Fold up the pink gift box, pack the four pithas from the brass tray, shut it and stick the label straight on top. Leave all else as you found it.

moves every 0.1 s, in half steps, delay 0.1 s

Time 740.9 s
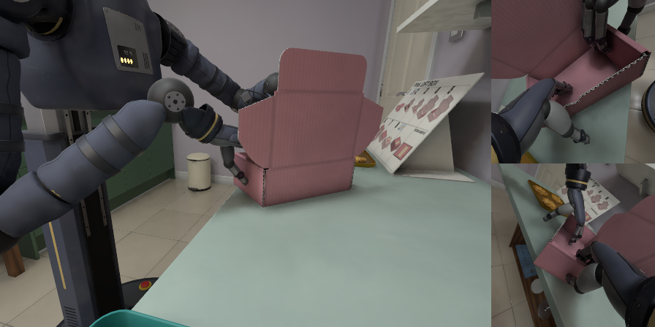C515 R497541375525596512586472542010t516535622i521560624m504561624r488561621l473562609e405543326 L521545406496599512455487588096t515512623i521394624m504393625r488393621l472395602e489505497

hold
hold
hold
Rm500496498
Rt504529486
hold
hold
Lm503500500
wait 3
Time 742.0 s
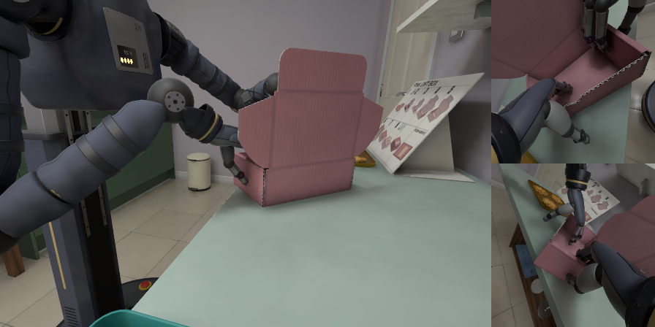C515 R497541375525596512586472542010t516535622i521560624m504561624r488561620l473562609e405543326 L521545406496599512455487588096t515512623i521394624m504393624r488393621l472395602e489505497

Lm504500502
hold
Lm504501502
Ri499489496
Rl501498500
hold
hold
Rm500497499
Lm503501501
hold
hold
Rt503529486 Lm503501502
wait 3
Lm503501501
R507496504500502500500t502520492i500493497m500498499l500498500
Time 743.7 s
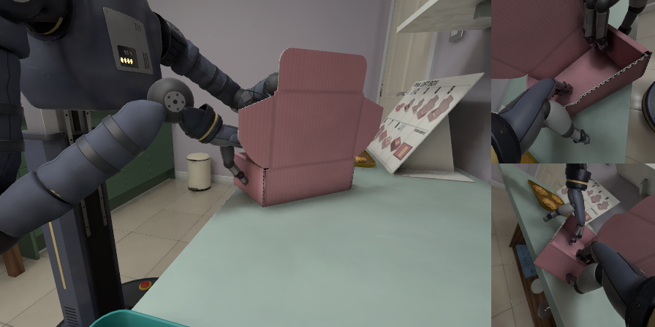C515 R497541375525596512586472542010t516535622i521560624m504561624r488561620l473562609e405543326 L522545406496599512455487588096t515512623i521394624m504393626r488393621l472395602e489505497

R509498504497502505500t500505499i500498500m500499500r500499500l500499500
R509504504493500513500t500499500i500501500m500501500r500501500l500501500
R511510504489500524500t500498500i500503500m500503500r500503500l500503500e566496495
R512516502486500530500t500498499i500504500m500505500r500505500l500505500e583490482 Lm502502501
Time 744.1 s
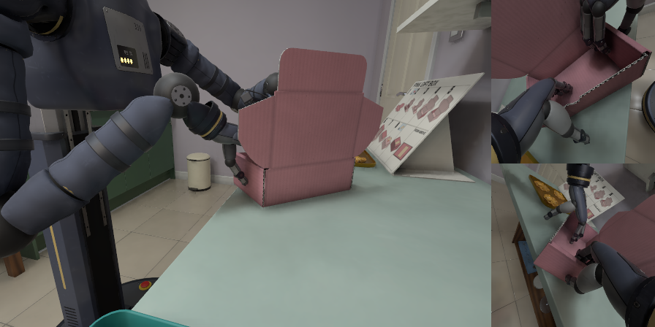C515 R497542375518598508588480543013t515533623i521561624m504561624r488561620l473562609e409543327 L522545406496599512455487588096t515512623i521394624m504393625r488393621l472395602e489505497

R510514500486500530500t500498499i500504500l500505500e578488488
R508510500488500526500i500502500m500502500e567486491
R506506501492500519500e551486490
R504504501493500513500
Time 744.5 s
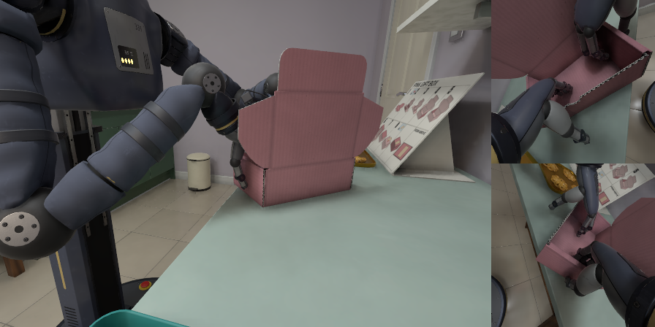C515 R498544375498600499590502544020t515530622i521565624m504566624r488566620l473567609e425541324 L522545406496599512455487588096t515512623i521394624m504393625r488393621l472395602e489505497

Re518494493
R502502500
Lm502502502
Rt501501500
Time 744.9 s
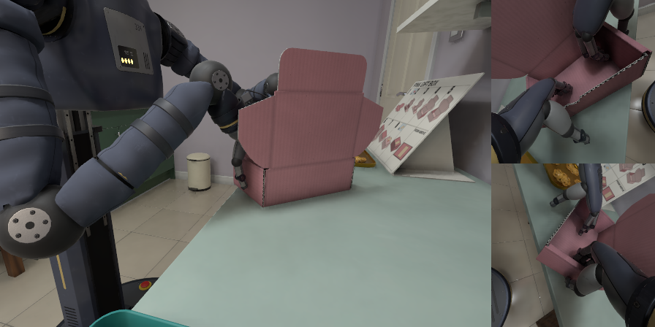C515 R498545375494600497590507544020t515529622i521565624m504565624r488566620l473567609e430539323 L522545406496599512455487588096t515512623i521394624m504393625r488393621l472395602e489505497

hold
Rt500497502i500501501m500500501r500500501l500498500
Rt499494502i500499501m500498501r500498501l500495500
Ri500498501m500497501r500497501
Ri500496500m500496500r500496500l500495500
Ri500495500m500495500r500495500l500495500
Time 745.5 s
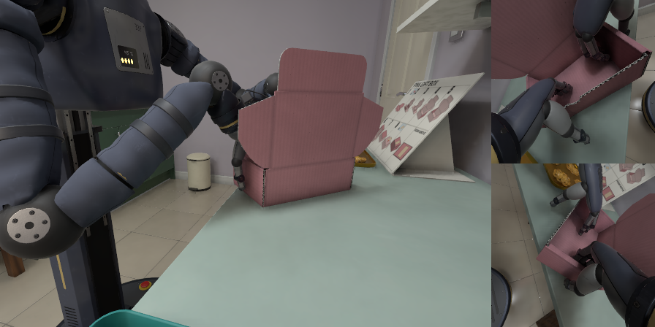C515 R498545375494600497590507544024t515525624i521564625m504563625r488564622l473563609e429539323 L522545406496599512455487589096t515512623i521394624m504393625r488393621l472395602e489505497

Ri500495500m500495500r500495500l500495500
Ri500495500m500495500r500495500l500495500
Rt501508499i499497499m501499499r500496500l500499500
Rt502520495i499492497m501497498r500497499
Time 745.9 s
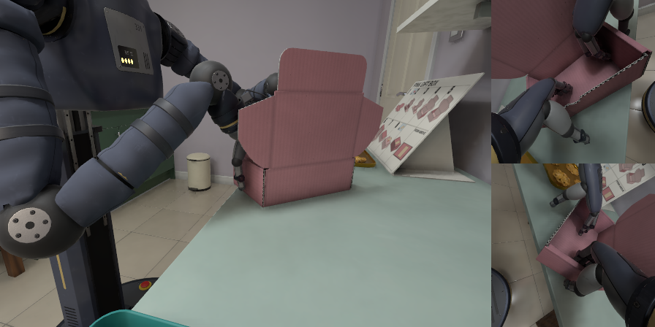C515 R498545375494600497590507544020t515524624i521560626m503559626r488559622l473557609e429539323 L522545406496599512455487589096t515512623i521394624m504393625r488393621l472395602e489505497

Rt503532488i499485493m501494496r500496498 Lm502502501
Rt504532486i499482492m500491496r500494498
Rt504532486i499481492m500490496l500499500
Rm500494498r500498499l500497500
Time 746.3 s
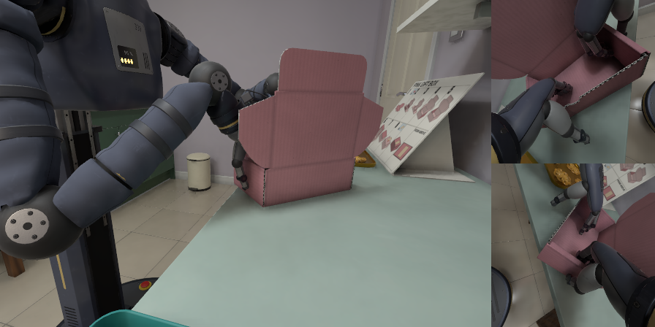C515 R498545375494600497590507544004t516535622i520554623m504555623r488555621l473558609e429539323 L522545406496599512455487588096t515512623i521394624m504394625r488393621l472395602e489505497

Rt504529486i499484493m501493498r501497499l500496500
Rt504530486
Ri501484493
Lm503503502
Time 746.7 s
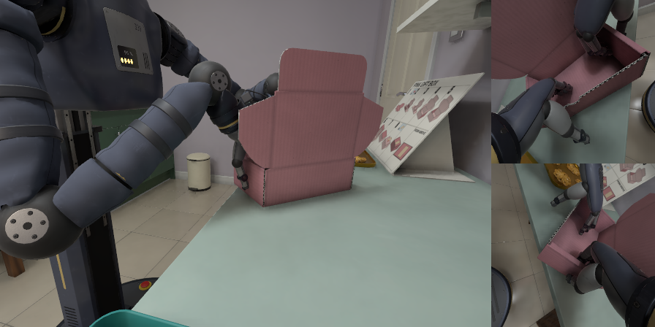C515 R498545375494600497590507544004t515535623i517553623m505554624r488554621l473554609e429539323 L521545406496599512455487588096t515512623i521394624m504393625r488393621l472395602e489505497

hold
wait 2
Rt502531485i496486493 Lm503502502
hold
hold
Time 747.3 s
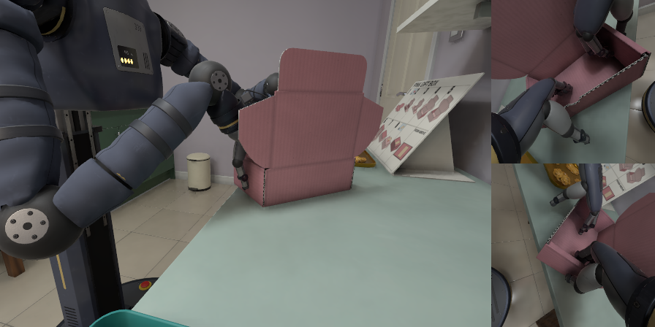C515 R498545375494600497590507544004t516535623i522553624m505554624r488554621l473554609e429539323 L522545406496599512455487588096t515512623i521394624m504394625r488393621l472395602e489505497

Ri501485493m500493496
hold
hold
hold
hold
Lm504502501
hold
hold
hold
hold
hold
Lm503503501
Rt504530486m500492496r500497498
hold
Lm503503502
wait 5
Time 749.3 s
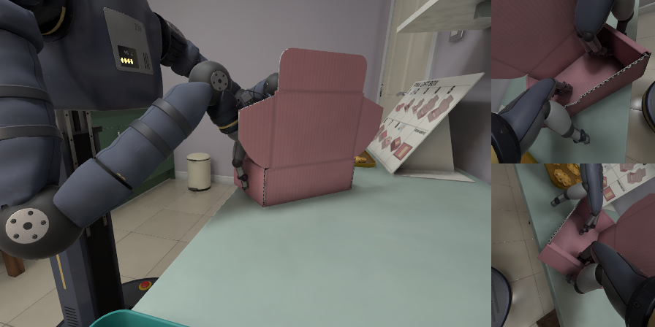C515 R498545375494600497589507544003t515535623i517553624m504554623r488554620l473554609e429539323 L522545406496599512455487588096t515512623i521394624m504394625r488393621l472395602e489505497

Lm502503502
hold
Rm500491495r500498499
hold
hold
hold
hold
hold
hold
hold
hold
hold
hold
Rt503530486
hold
Lm503503501
hold
hold
hold
hold
Lm503503502
Rm501490494
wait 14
Lm503504502
hold
Rm500489493
hold
hold
Rt503529487m503492495
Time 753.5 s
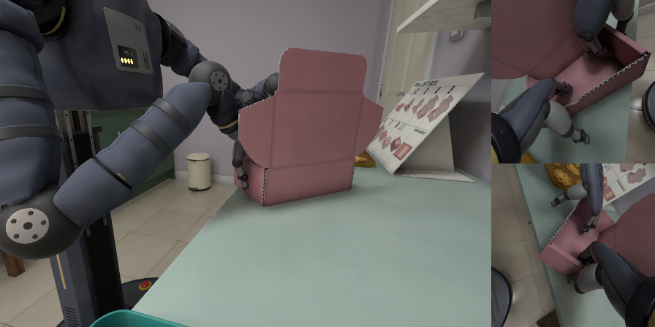C515 R498545375494600497589507544003t514535623i517553624m502553623r488554620l473554609e429539323 L522545406496599512455487588096t515512623i521394624m504394625r488393621l472395602e489505497

hold
hold
Rm501489494
R505500497 L493506503t500486501i500508501m501509500r500509500l500506503
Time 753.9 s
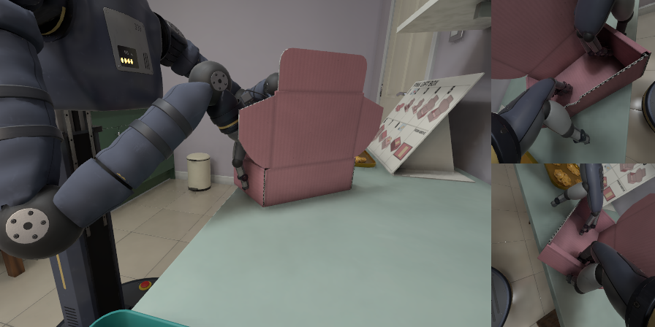C515 R498545375494600497589507544003t514535623i517553624m505554623r488554620l473554609e429539323 L522545406496599512455487588096t515512623i521394624m504394625r488393621l472395602e489505497

R503500495 L494482501t500482502i500512501m500512500r500513500l500509505
R504500493 L496452499t500484501i500513501r500513500
L500422500t500486500i500511500m499512500r500513500l500505503
L500416500t500488500i500511500m500512500r500513500l501509503
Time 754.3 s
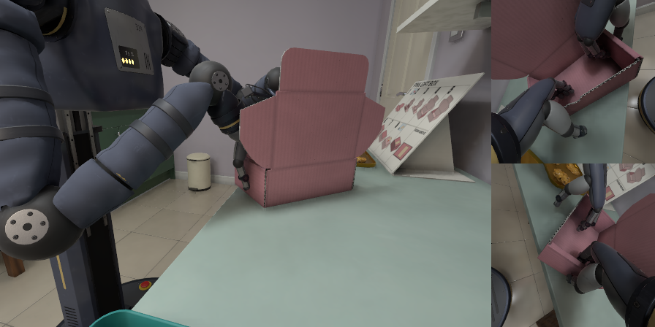C515 R498545374494600497590507544003t514535623i517553624m505554623r488554620l473554609e429539322 L521540406493599514456484588076t515496624i521406625m504404625r488405621l472403606e491504496

L500420500t500488500i500511500m500512500r500513500l500510502
R503500496500498500500 L498442498500498500500t500490500i500511500m500512500r500512500l500511502
R508500489500494500500 L495474493496492497500t500498500i500511500m500512500r500505500l500513500
R516498483500488500500 L489496485493484496500t500499500i500505500m500505500r500505500l500510500
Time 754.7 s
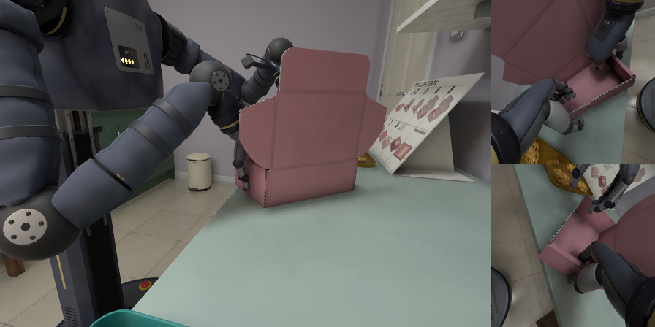C515 R498545374494600497589507544003t514535623i517553624m505554623r488554620l473554609e429539322 L521524406493599515456484588048t515482624i521420626m504419625r488421621l472415609e496498494

R524500474500482500500 L482502476491478494500t500498500i500504500m500505500r500503500l500504500
R529500469500478500500 L482504470489474492500i500503499m500501499l500502500
R531498468500478500500 L483504466488472489500t501486497i500509498m500505499
R529498467500478500500 L483504466488472489500t500497500i500503500m500501500
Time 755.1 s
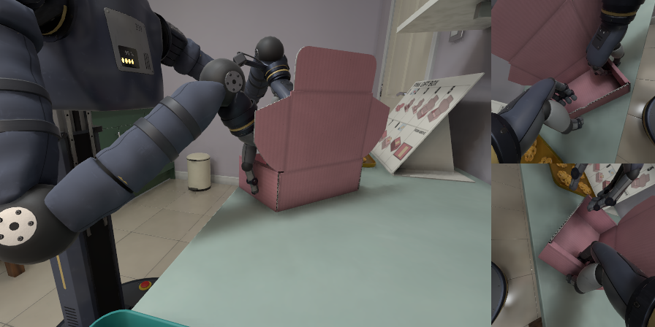C515 R503545369494600496583507555003t514535623i517554624m505553623r488554620l473554609e432537317 L518524401496600507442492581038t515480624i521427625m504427625r488426621l472423609e495501492

R529500467500480500500 L483502464488472487500t500502501i500498501
R531500470500480500500 L485504462488474487500t499506501
R533500470500478500500 L488504461490474488500
R534500472500478500500 L490504459490472488500
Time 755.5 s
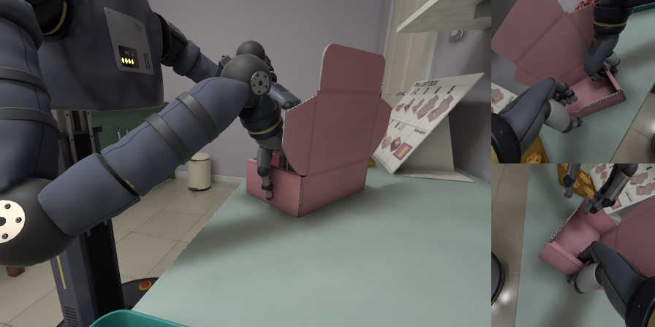C515 R510545362495600495573507568003t514535623i517554624m505553623r488553620l473554609e436533311 L514524393504600498426505567035t515478624i521428626m504428625r488426621l473425609e495507486

R534500472500478500500t503529487i502484493 L491502453490472488500
R533502470500478498500 L494502452493474486500
R533502470500478498500i503483492 L496502450493474486500
R534500472500480500500 L498502449493472486500
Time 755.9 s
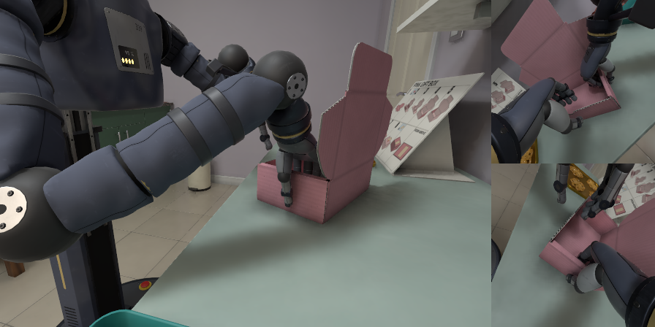C515 R517545355496600495560507579003t515535623i516554624m505553623r488553620l473554609e442528308 L513525383515599493415516550036t515479624i521428626m504428625r488426621l473425609e495514472

R536500475500480500500 L502502449493472486500
R535500477500478500500i498489496 L503504445495474487500
R535500479500478500500i497491496 L504506440496474491500e499504416
R535500479500478500500 L507506434499476496500
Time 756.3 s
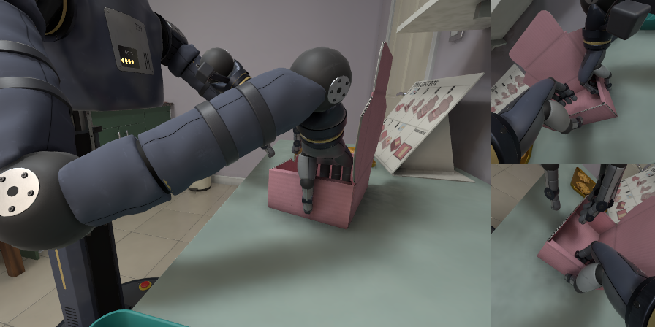C515 R525545349497600494547507588003t517535623i523554624m505553623r488553620l473554609e449523306 L513525372526596492409527530036t515479624i521428626m504428625r488426621l473425609e494518456

R535500477500478500500i499487495 L511508429500478498500
R533500478498480500500 L512508431500480498500
R530500484498482500500 L513506439500482498500e494484429
R525500489500486500500 L512504451500486500500e503476445
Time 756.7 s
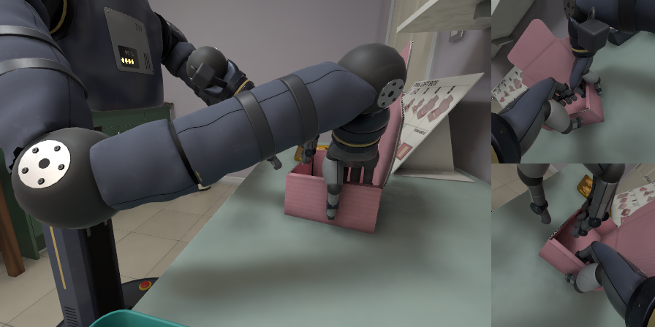C515 R532545344498600494532507595003t517536623i523555625m505553623r488553620l473554609e456518306 L516527357529596496405529513036t515479624i521428626m504428625r488426621l473425609e492518436

R518502491500490500500 L509502465498490500500e506476462
R511504494500494500500 L504502480498494500500
L502500492500498500500
hold
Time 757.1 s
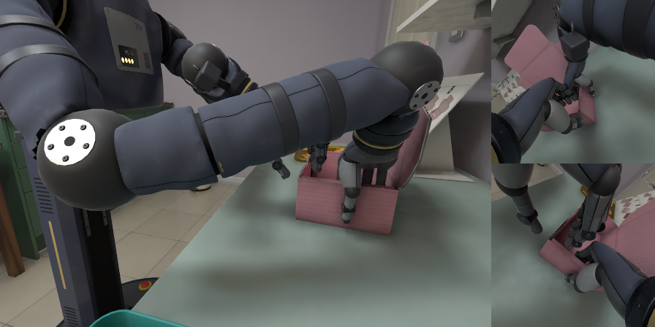C515 R536545342498600494524506597003t517536623i523555625m505553623r488553620l473554609e461514308 L517527349530595498405530505036t515479624i521428626m504428625r488426621l473425609e493513427

hold
hold
R500504498t498521491i498493497m500491495r499500500 L502506500e507494504
R501504496t496516494i498494498m500493497r500501500 L502512502
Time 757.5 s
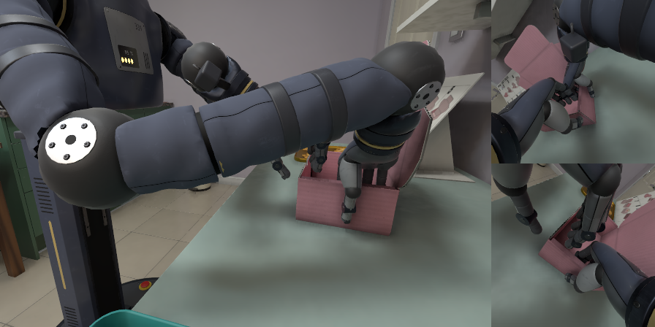C515 R536545342498600494523506597003t517536623i523555625m505553623r488553620l473554609e461514308 L517528349530595498405530505036t515479624i521428626m504428625r488426621l473425609e493513427

R503504496498500500500t495513495i498495498m500495497r500501501 L502514502e509492506
Rt495510497i499494498m500496498r500501501 L500512500
R500504498t494508497r500501501 L500510498e510490502
Rt495507498m499497499 L498512498e512488502
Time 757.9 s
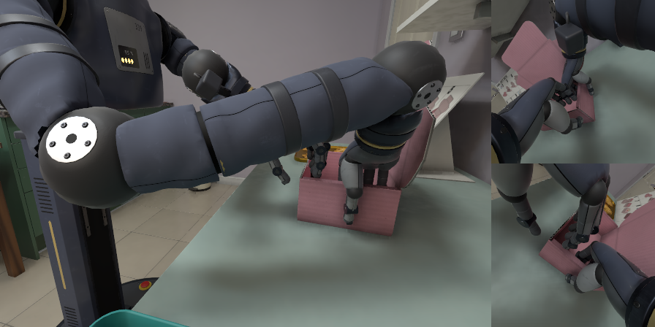C515 R537545342498600493523507597005t516535623i522556625m505554623r487554621l473554609e461514308 L517530349530595498405530505036t515479624i521427626m504428625r488426621l473425609e494512428

Rt496507498i499495498 L500514498
Rt497506498m500498499 L500516498e507492504
L502520498
Rt498506498 L504522501e507492504
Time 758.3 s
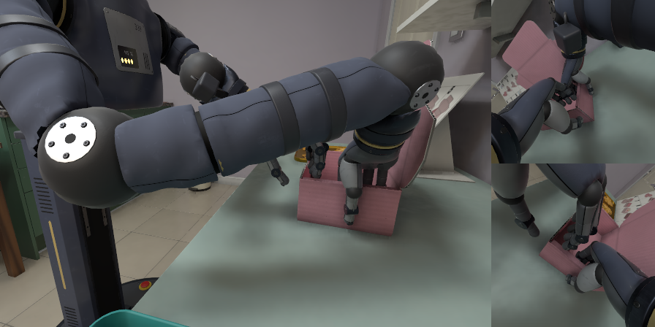C515 R537545342499600493523507597005t514534623i521555625m504554623r488555621l473554609e461514307 L517530348531595497405531505037t515479624i520426625m504428625r488426621l473425609e497509428

Ri500496498 Li501502500
Rt498505498 Li501503500
Rm500498499
Rt499506498i500494498m500497499l500499500 Li501504500
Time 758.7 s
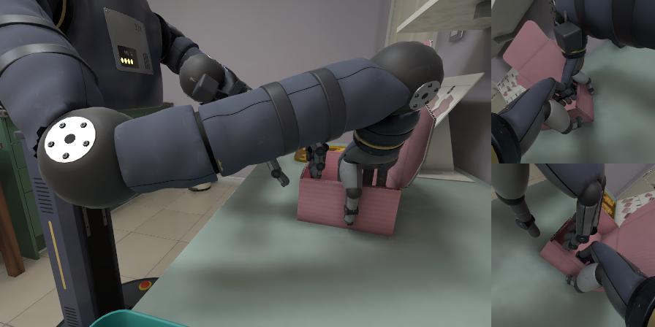C515 R536545342498600493523507597006t514534623i521556625m504555623r488555621l473554609e461514308 L517531349532595497405532505037t515479624i521426625m504428625r488426621l473425609e498507428

Ri500494499
Li501504500
L502520498i501504500
hold
Li501504500
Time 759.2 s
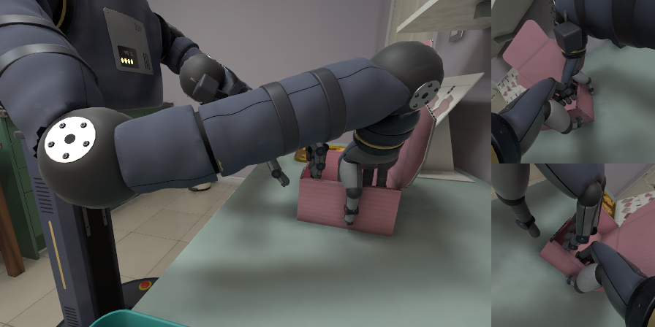C515 R537545342498600493523507597006t514534623i521555625m504554623r488555621l473553609e461514307 L517531349532595497405532505037t515479624i521426625m504428625r488426621l473425609e498507428

Rt500504499i500497499m500498500 L502518500
Rt500501500i500499500m500499500 L502514500i501505500e504494501
Rt500499500i500501500m500501500r500501500l500501500 L502506500e510482500
Rt500498500i500503500m500503500r500503500l500503500 L500494500i500505500e517472497
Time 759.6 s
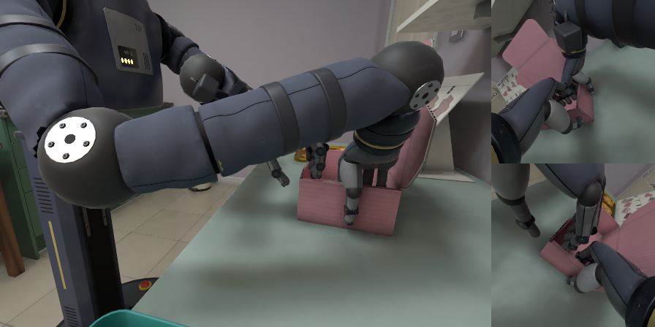C515 R537545342498600493523507597006t515534623i521556626m504554624r488555621l473553609e461514307 L517531349532595497405532505037t515479624i522427625m504428625r488426621l473425609e498507428

Rt499496500i500504500m500504500r500504500l500505500 L500480500e521464496
Rt500493500i500509500m500508500r500509500l499508500 L498464500i499502500e522456494
Rt500489501i500514500m500514501r500512500l500515500 L498460500i499497500e520454492
Rt501492501m500513501r500510501 L498468500e516462493
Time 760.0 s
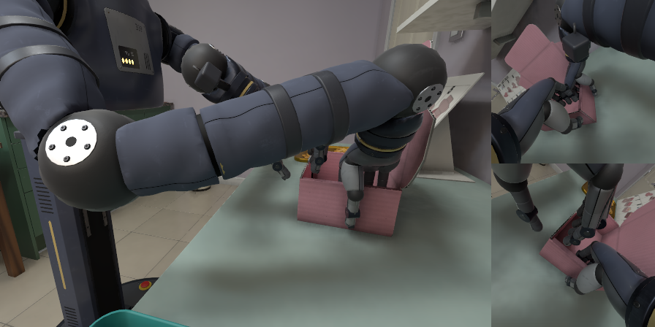C515 R537545342498600493523507597015t514530624i521561626m504559624r488559621l472558609e461514307 L517527349530595498405530505034t515479624i522431625m504428625r488426621l473425609e503499428

Rr500509501l500510500 L500478498
Rl500507500
Rt500499500 L500498500i500499500
hold
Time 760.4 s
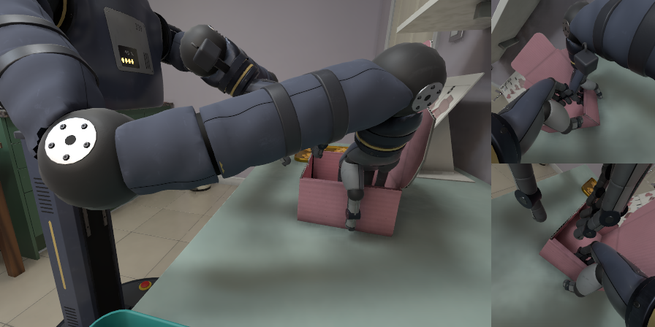C515 R537545342498600493523507597035t515522624i522572626m504572625r488571622l472572609e461514307 L517521348530595498405530505036t515479624i521428625m504428625r488426621l473425609e505494426

Rr500501500
hold
hold
R498500502
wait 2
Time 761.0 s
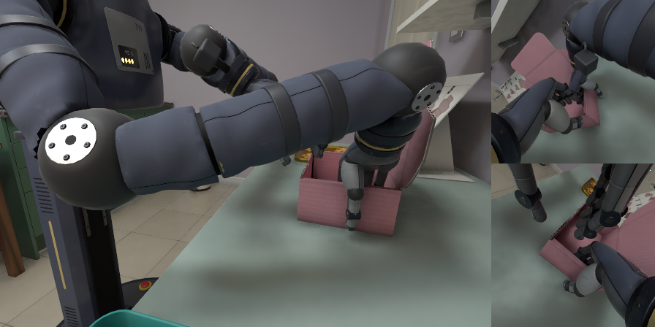C515 R537545342498600493523507597036t515521624i522572626m504572625r488573622l472575609e461514307 L517522348530596498405530505036t515479624i521427625m504428625r488426621l473425609e505494427

hold
L493488523t500508500i500493500m500493500r500493500l500493500e517474518
L490476549t500516500i500485500m500484500r500486500l500485500e527464536
L497470563t500523500i500478500m500480500r500479500l500480497e527466548
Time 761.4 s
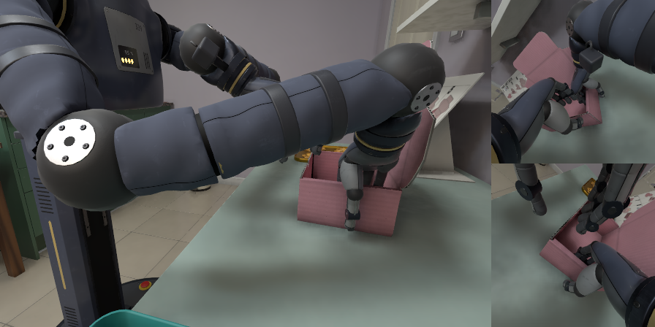C515 R537545342498600493523507597036t515521624i522572626m504572625r488573622l472575609e461514307 L516520352530595498405530506044t515482624i521424625m504424625r488423621l473421609e506492428

L505474564t501523500i500476499m500476500r500477500l500481494e526464554
L514478570501496504500t501518499i500484499m500480500l500486494e524464564
R498498500 L521484578500494508500t500511499l500492496e521464576
R498488502 L526488583500494510500t500505499i500496500r500494500l499496498e521446586
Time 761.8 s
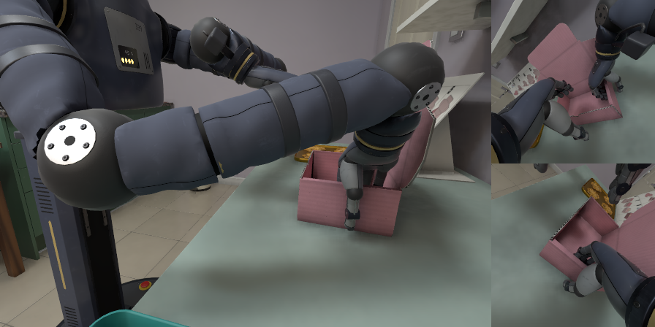C515 R536545342498600493523507597036t515521624i522572626m504572625r488573622l472575609e461514307 L518515367528596499404528504096t515509624i521397625m504396626r488398622l473399604e512484440

R495472503 L529490586500494508500i500497500e516428589
R491454502 L532490584500494508500e510420592
R490444500 L532490584500494510500e498434591
R492440498 L529490586500492510500
